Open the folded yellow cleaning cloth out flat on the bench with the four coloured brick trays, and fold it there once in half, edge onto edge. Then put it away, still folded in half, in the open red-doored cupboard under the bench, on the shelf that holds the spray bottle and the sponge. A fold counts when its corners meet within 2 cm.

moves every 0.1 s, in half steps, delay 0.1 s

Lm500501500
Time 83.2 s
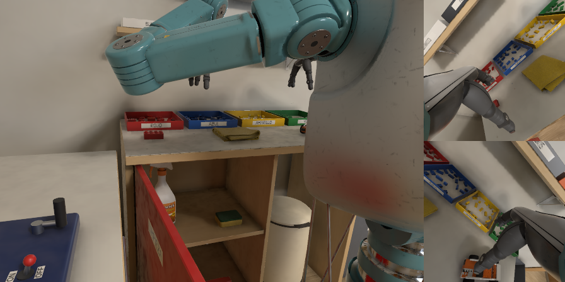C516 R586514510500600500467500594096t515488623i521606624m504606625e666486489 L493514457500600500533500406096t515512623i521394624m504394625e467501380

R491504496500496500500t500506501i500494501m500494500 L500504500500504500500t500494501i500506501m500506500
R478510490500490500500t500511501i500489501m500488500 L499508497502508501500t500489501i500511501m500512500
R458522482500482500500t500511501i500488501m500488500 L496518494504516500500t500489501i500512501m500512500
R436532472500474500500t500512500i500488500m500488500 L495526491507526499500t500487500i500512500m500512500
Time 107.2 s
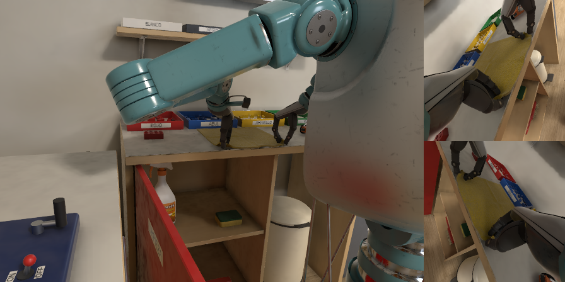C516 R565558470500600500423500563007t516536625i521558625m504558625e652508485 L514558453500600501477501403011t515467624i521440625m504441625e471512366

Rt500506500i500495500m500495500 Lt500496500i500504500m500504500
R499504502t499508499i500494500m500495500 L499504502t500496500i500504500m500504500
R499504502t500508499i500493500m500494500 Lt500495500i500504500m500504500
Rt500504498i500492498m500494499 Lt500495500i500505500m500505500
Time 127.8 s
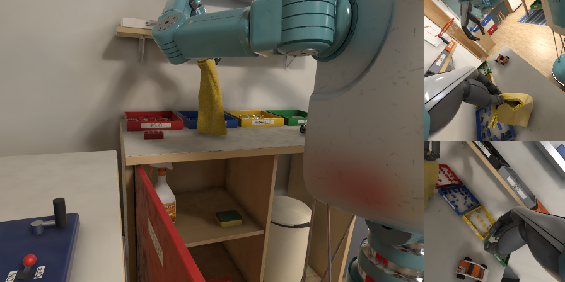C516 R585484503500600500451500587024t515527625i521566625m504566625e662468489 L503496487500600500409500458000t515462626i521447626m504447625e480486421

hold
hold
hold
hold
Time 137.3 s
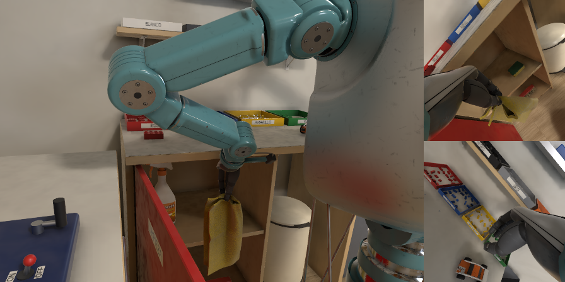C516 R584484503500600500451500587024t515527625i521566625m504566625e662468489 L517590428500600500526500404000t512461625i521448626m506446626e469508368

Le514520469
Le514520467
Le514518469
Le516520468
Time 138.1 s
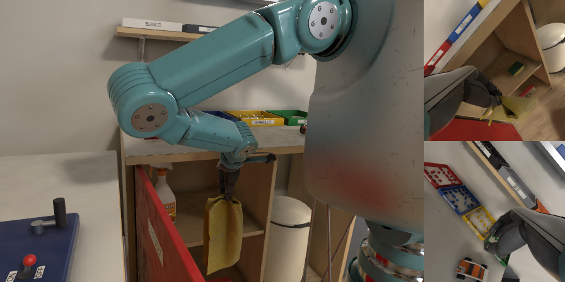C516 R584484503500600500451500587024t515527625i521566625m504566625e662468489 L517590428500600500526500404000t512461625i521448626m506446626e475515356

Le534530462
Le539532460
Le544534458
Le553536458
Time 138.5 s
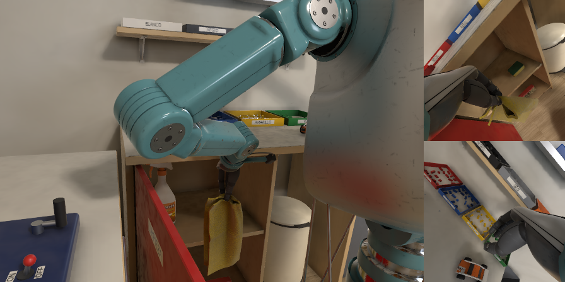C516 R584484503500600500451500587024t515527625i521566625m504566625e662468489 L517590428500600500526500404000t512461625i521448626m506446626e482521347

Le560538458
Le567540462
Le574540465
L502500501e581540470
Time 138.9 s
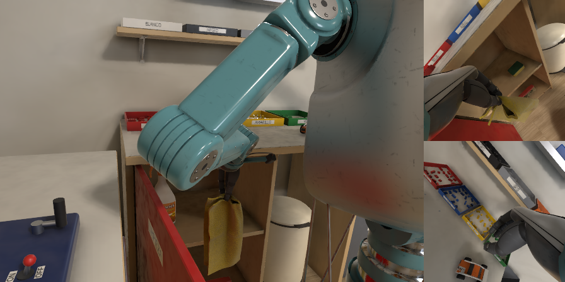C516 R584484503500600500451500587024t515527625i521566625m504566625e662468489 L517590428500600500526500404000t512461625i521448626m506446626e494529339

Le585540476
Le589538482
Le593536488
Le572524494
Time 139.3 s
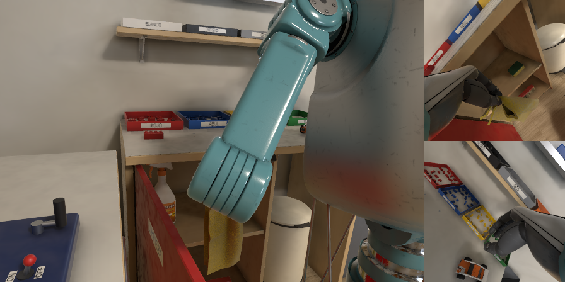C516 R584484503500600500451500587024t515527625i521566625m504566625e662468489 L517590428500600500526500404000t512461625i521448626m506446626e511537333

L500500500
hold
hold
hold
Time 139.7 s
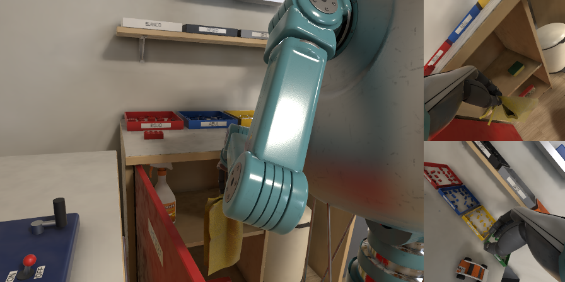C516 R584484503500600500451500587024t515527625i521566625m504566625e662468488 L517590428500600500526500404000t512461625i521448626m506446626e520540332

hold
R500502500 L500500500
R499510502e494516504 L500508500e504510500
R498522504e489536510 L500522500e508520501
R498534504498500499500e485552515 L500534500e506528501
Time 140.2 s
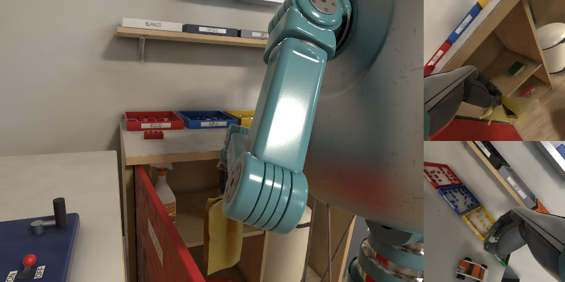C516 R584484503500600500451500587024t515527625i521566625m504566625e662469489 L517591428500600500526500404000t512461625i521448626m506446626e521541332

R499544502e483560519 L500542500e505534502
R499554502e485568520 L500550500498500499500e507538503
R499554502e488566519 L500552500e507536503
R500548500e488558519 L500546500e505532502
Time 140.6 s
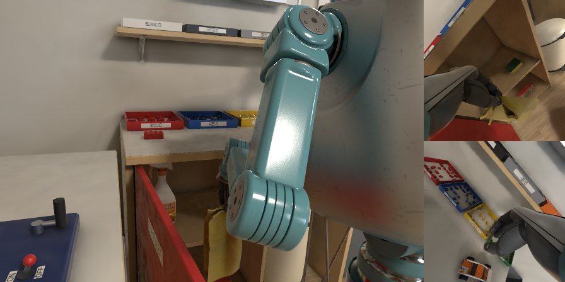C516 R584494504500600499451501587024t515527625i521566625m504566625e659483493 L517600428500600499526499404000t512461625i521448626m506446626e522548332

R500542500e488552519 L501542498e504532500
R499544502e488554519 L500546500e504532500
R500542500e488550519 L500542500e504532502
R500540500e486550518 L500540500e504532502
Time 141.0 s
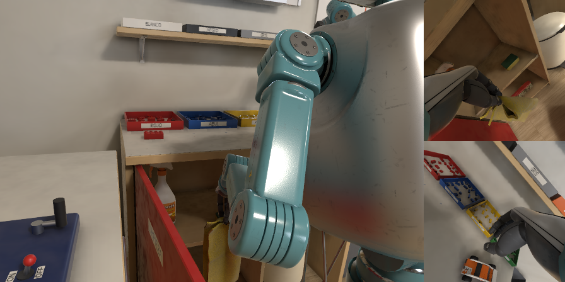C516 R584504504500600499451501587024t515527625i521566625m504566625e656495497 L517610428500600499526499404000t512461625i521448626m506446626e523555333

R500542500e488548519 L500540500e504530502
R500542500e492544518 L500542500e504530502
R500542500e496538518 L500542500e505530502
R500540500e496532518 L500540500e505530502
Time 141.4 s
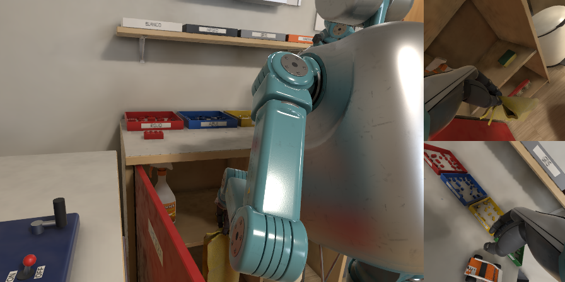C516 R584513504500600499451501587024t515527625i521566625m504566625e654505501 L517619428500600499526499404000t512461625i521448626m506446626e524561333

R501542498e498532519 L500542500e505530502
R501542498e498532519 L500544500e507530503
R501542498e499530517 L499542502e507528503
R501534498e497526516 L499536502e507524503
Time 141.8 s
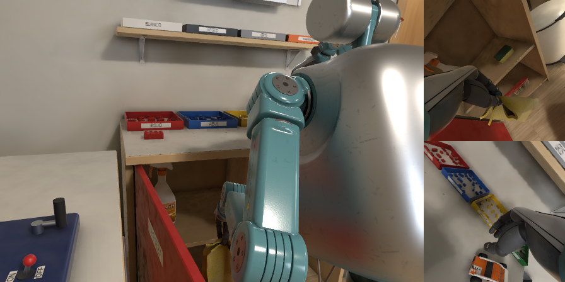C516 R584523504500600499451501587024t515527625i521566625m504566625e654513505 L517628428500600499526499404000t512461625i521448626m506446626e525568333

R502522496500500500500e495520515 L500526500502500501500e506520501
R502510496e495510511 L500514500e505512498
L500504500
L500498500
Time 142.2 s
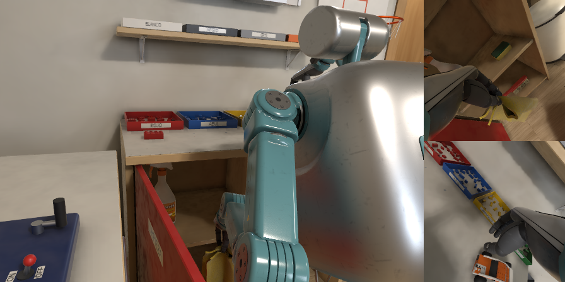C516 R584528503500600499451501587024t515527625i521566625m504566625e653517508 L517634428500600500526500404000t512461625i521448626m506446626e526572334

R500502500500500500500
hold
hold
hold
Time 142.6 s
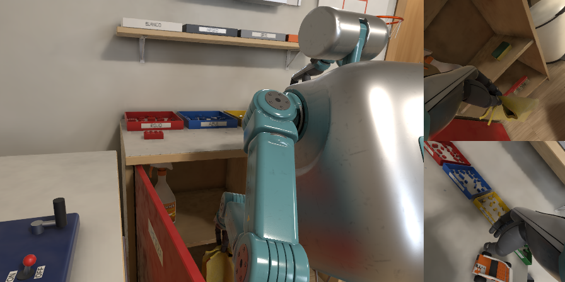C516 R584528503500600500451500587024t515527625i521566625m504566625e653517508 L517634428500600500526500404000t512461625i521448626m506446626e526572334

hold
hold
hold
hold
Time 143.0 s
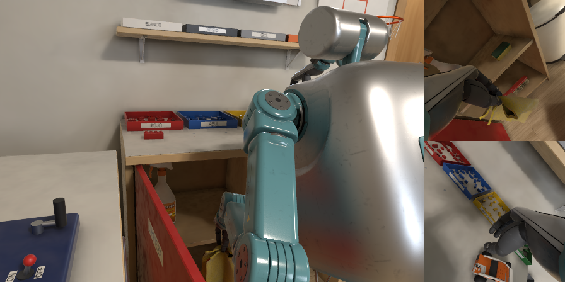C516 R584528503500600500451500587024t515527625i521566625m504566625e653517508 L517634428500600500526500404000t512461625i521448626m506446626e526572334

L495498507505498502500
L489496515512496503500
L484492526519494506500
L478490536526494509500
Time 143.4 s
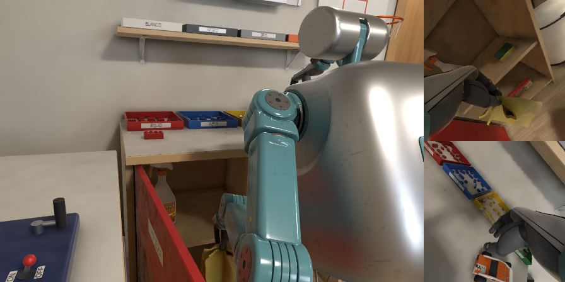C516 R584528503500600500451500587024t515527625i521566625m504566625e653517508 L515633431498600506528506404000t512461625i521448626m506446626e527572334

L473492543530492511500
L472494549531492509500
L473504558525496507500
L471514566521498507500
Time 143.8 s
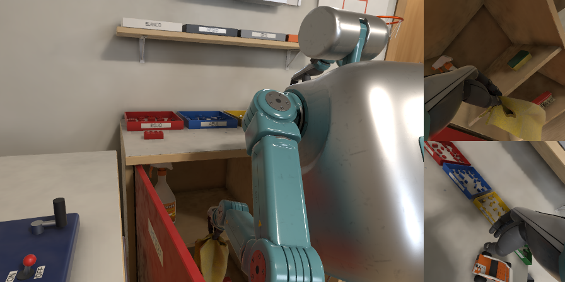C516 R585528503500600500451500587024t515527625i521566625m504566625e653517508 L510632441491596526532528409000t512461625i521448626m506445626e533575336

L471522572515498506500
L473526578511498505500
L472528579510500502500
L472526579510500502500
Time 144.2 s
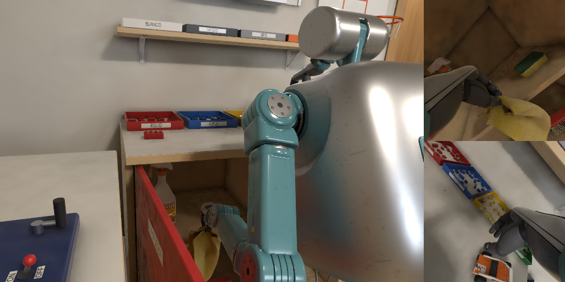C516 R584528503500600500451500587024t515527625i521566625m504566625e653517508 L503636458487592536531538413000t512461625i521448626m506445626e532586348

L472522579
L471518581504500502500
L468516582
L469516580
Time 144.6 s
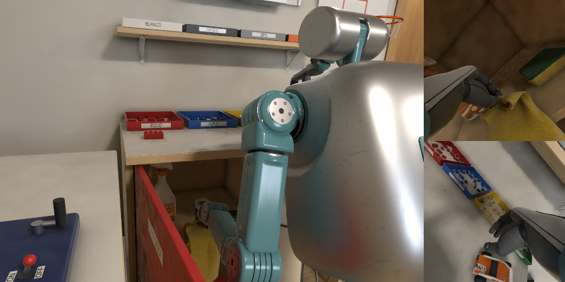C516 R584528503500600500451500587024t515527625i521566625m504566625e653517508 L497641476486591540531543415000t512461625i521448626m506445626e527595364

L471516581
L471514581
L473510578
L472506573
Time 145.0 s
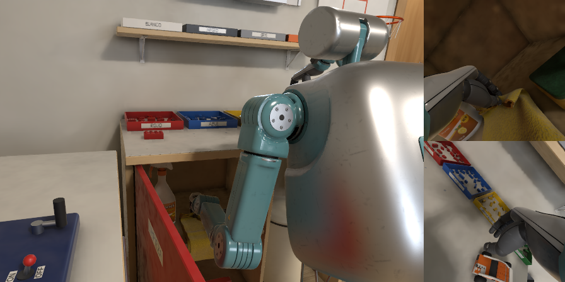C516 R584528503500600500451500587024t515527625i521566625m504566625e653517508 L492644491486591540531543415000t512461625i521448626m506445626e521599381

L473506571
L473506571
L475504568
L477502562
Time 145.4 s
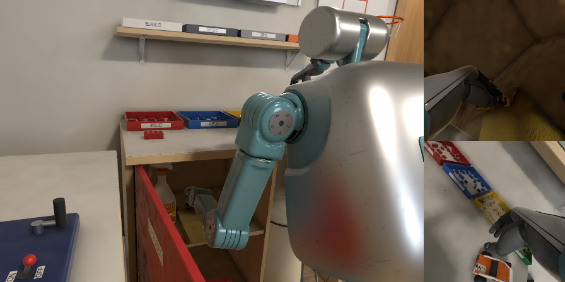C516 R584528503500600500451500587024t515527625i521566625m504566625e653517508 L485646509486590540531543415000t512460625i521448626m506445626e516599398

L484502547
L488502532
L494502515
hold
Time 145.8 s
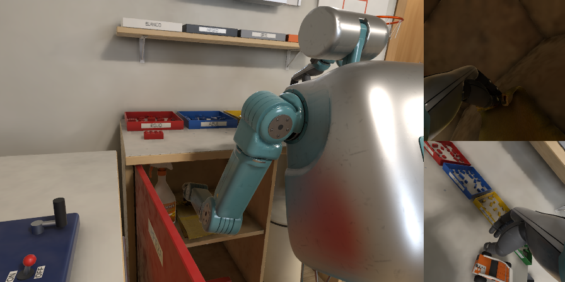C516 R584528503500600500451500587024t515527625i521566625m504566625e653517508 L482646518486591540531542415000t512460625i521448626m506445626e513596409

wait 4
Lt507467484i498520490m499511494
Lt505485493i499505496m498501497
Lt504509499i500487500m498488499
Lt504519499i500480499m499486499
Lt504522500i500480500m500484500
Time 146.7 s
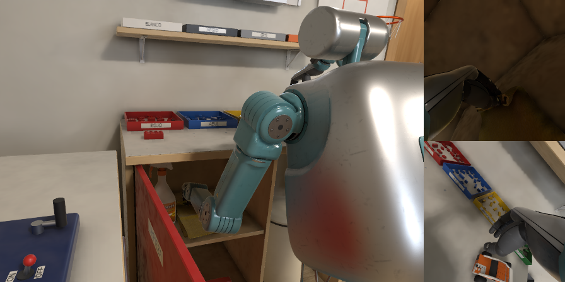C516 R584528503500600500451500587024t515527625i521566625m504566625e653517508 L482646518486591540531542415002t511461624i521445625m504442625e513596410

Lt503521500i500486500m500489500
Lt502517500i500495500m500495500
Lt501514500
Lt501513500i500501500
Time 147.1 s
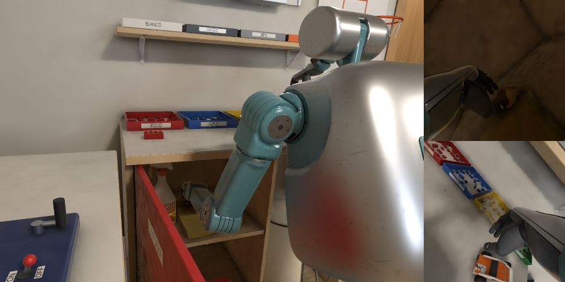C516 R585528503500600500451500587024t515527625i521566625m504566625e654517508 L482645518486590541531543415037t516478623i521425625m504426625e513596410

Lt500511501
hold
hold
L500508500t499508502
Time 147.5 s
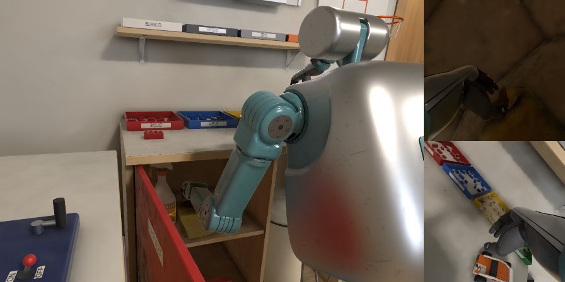C516 R585528503500600500451500587024t515527625i521566625m504566625e654517508 L482645518486590541531543415040t516482623i521426625m504426625e512596410

L498506505
L496504514t499506502
L493500521
L491490526t499501501
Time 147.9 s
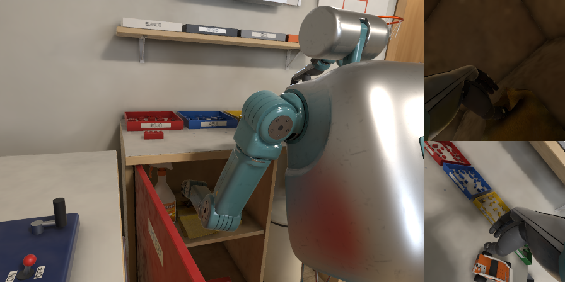C516 R585528503500600500451500587024t515527625i521566625m504566625e654517508 L481644521486590540531543415045t515486625i521426625m504426625e512595412

L491476525t500499501
L491462520502500501500t500497500
L494450515505500502500t500494499
L496446509507500503500t500494499
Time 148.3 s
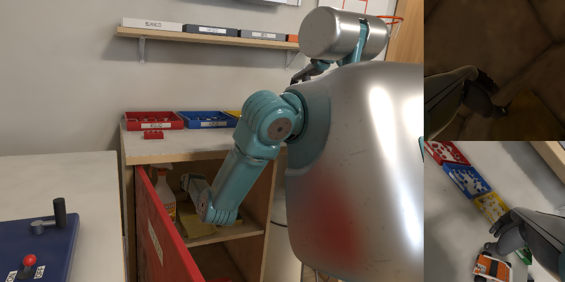C516 R584528503500600500451500587024t515527625i521566625m504566625e653517508 L480638525486590541531543415044t515486625i521426625m504427625e510594416

L499456502505500502500t500495499
L500470500505500502500
L500486500
hold
